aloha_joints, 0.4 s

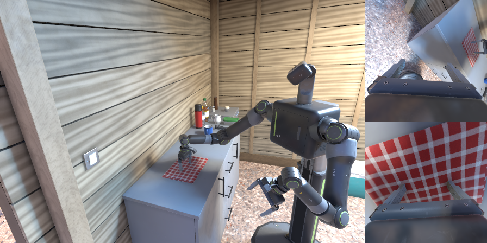R joints 36 33 60 30 -99 -132, 590 -455 20, 0 0 -100, 82 57 1, 110. L joints 21 20 121 51 -106 34, 496 176 160, 33 -49 -81, -9 -86 49, 110. Torso joints 771. Camera 1047 769 830, -33 -88 -34, -93 37 -6
[0.367, 0.347, 2.118, 0.890, -1.856, 0.585, 1.00, 0.623, 0.580, 1.045, 0.523, -1.720, -2.309, 1.00, 0.771]

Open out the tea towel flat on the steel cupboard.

[0.366, 0.348, 2.120, 0.891, -1.856, 0.586, 1.00, 0.692, 0.552, 1.033, 0.540, -1.732, -1.842, 0.54, 0.771]
